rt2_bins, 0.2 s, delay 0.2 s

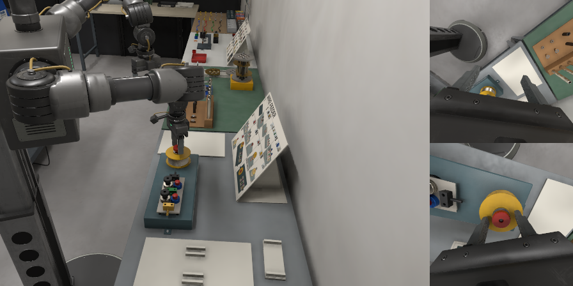R 461 34 975, 0 0 -100, -12 99 0, 56. L 399 294 1137, 0 0 -100, 95 32 0, 90. Camera 211 -1031 1705, 30 78 -54, 94 -33 4

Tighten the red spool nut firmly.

0 128 127 135 128 128 128 113 128 128 128 128 128 128 46
